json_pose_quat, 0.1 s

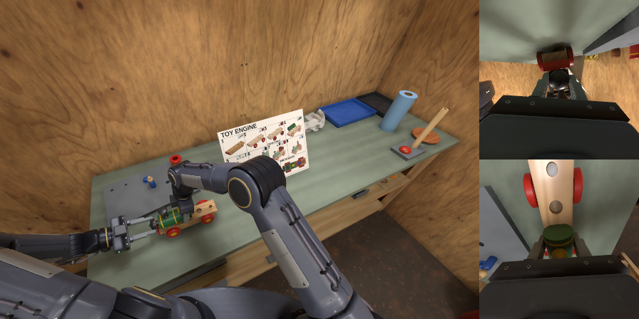R 415 254 71, -9 15 -98, -87 -49 0, 51. L 356 363 72, 53 -78 -32, 84 47 25, 40. Base. Camera 53 11 770, 69 6 -72, 9 -100 0
{"right": {"position": [0.415, 0.254, 0.071], "rotation": [0.043, -0.860, 0.503, 0.076], "gripper": 0.051}, "left": {"position": [0.356, 0.363, 0.072], "rotation": [0.548, 0.473, 0.660, -0.200], "gripper": 0.040}, "base": [0.000, 0.000, 0.000]}

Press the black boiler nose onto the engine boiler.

{"right": {"rotation": [0.042, -0.860, 0.503, 0.076], "gripper": 0.041}, "left": {"position": [0.355, 0.363, 0.072], "gripper": 0.031}}
